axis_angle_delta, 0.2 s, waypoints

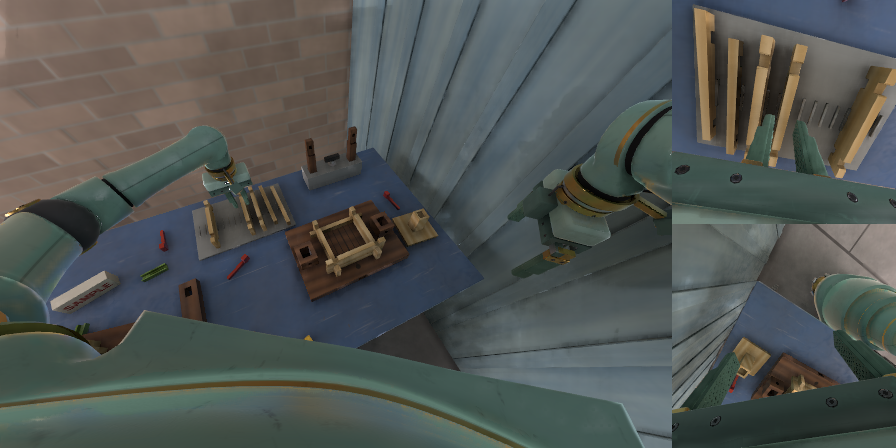R 364 -279 262, 0 0 -100, -98 17 0, 110. L 494 372 79, 0 0 -100, -56 83 0, 23. Base. Camera 118 12 615, 54 9 -84, 17 -99 0

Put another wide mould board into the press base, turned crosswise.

right position: 0.0 0.0 0.0
left position: -0.1 0.0 0.0; rotation: -0.42 -0.89 -0.19 0.3
base: 0.0 0.0 0.0
